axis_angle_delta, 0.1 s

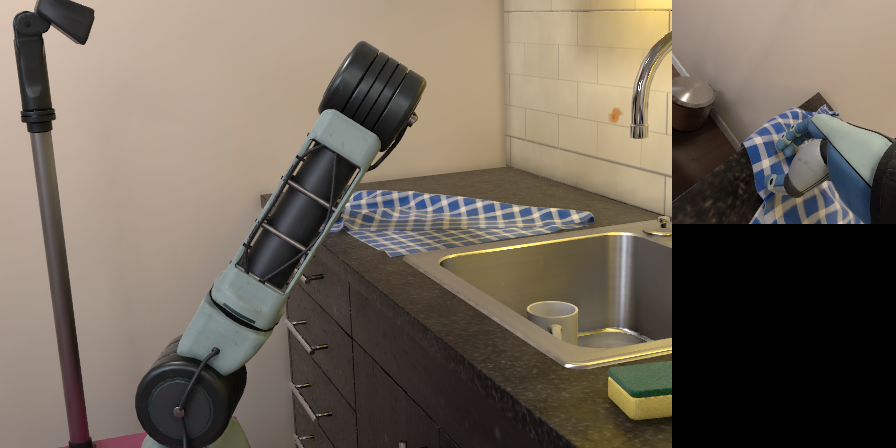R 594 357 940, 0 0 -100, -25 97 0, 33, tips 13 17 104, 20 62 105, 5 62 105, -8 33 56, -18 33 50. Camera 120 -1283 1328, 28 93 -23, 95 -30 -6

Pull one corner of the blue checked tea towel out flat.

position: -0.1 0.6 -0.6; rotation: -0.11 0.43 -0.89 0.2; gripper: 3.3; thumb: 0.0 0.0 0.0; index: 0.0 0.0 0.0; middle: 0.0 0.0 0.0; ring: 0.0 0.0 0.0; little: 0.0 0.0 0.0
